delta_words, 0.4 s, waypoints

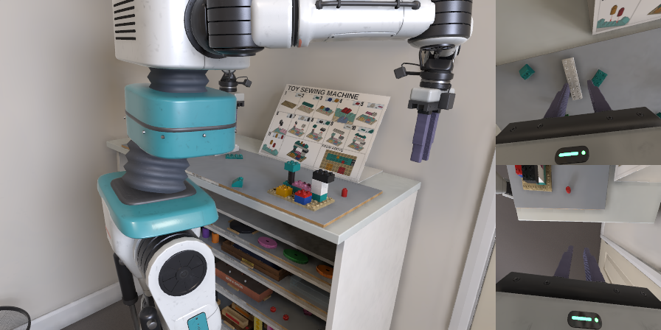R 437 235 872, -1 100 0, 77 0 64, 26. L -64 318 1337, 0 100 -1, 69 -1 -73, 45. Base. Camera 395, 1 30 95, 100 -5 0

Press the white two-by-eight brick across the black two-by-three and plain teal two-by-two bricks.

R right 0 L left 9 down 42 away 13 ccw 3 open 1
